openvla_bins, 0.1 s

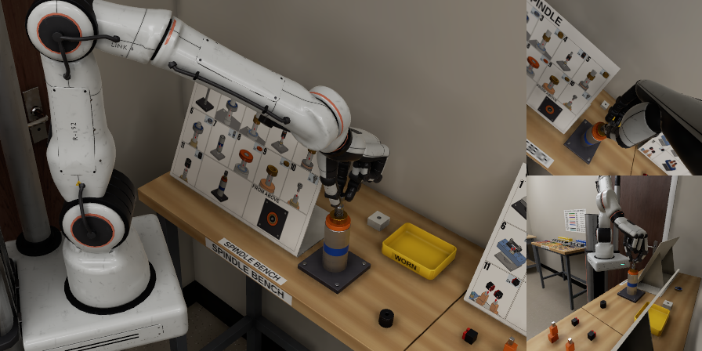R 151 35 1430, 1 78 62, 58 -51 63, 7, tips 22 49 176, 34 77 178, 9 79 178, -14 61 79, -31 59 72. Base. Camera 1078, 1 -80 -60

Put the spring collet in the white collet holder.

129 124 126 128 127 127 0 128 128 128 128 128 128 128 128 128 128 128 128 128 128 128 128 128 128
